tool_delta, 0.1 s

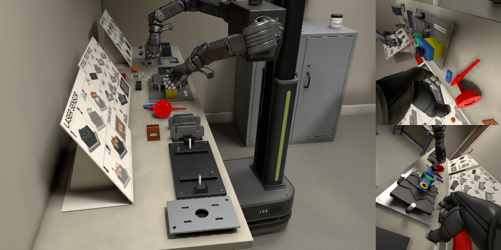R -160 522 1752, 1 100 -1, -11 0 -99, 48, tips 12 9 104, 18 70 105, 3 70 105, -10 71 102, -23 72 92. L -69 534 1347, -64 61 -47, 38 -28 -88, 46, tips 13 -10 104, 18 -69 105, 4 -69 105, -10 -70 103, -23 -71 92. Base. Camera 644, 0 47 88, 100 0 0

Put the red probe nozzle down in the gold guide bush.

R500500500500500500501t500500500i500500501m500500500r500500500l501499500 L524510514503492512501t500500500i500500500m500500500r500500500l500500500 B500500500
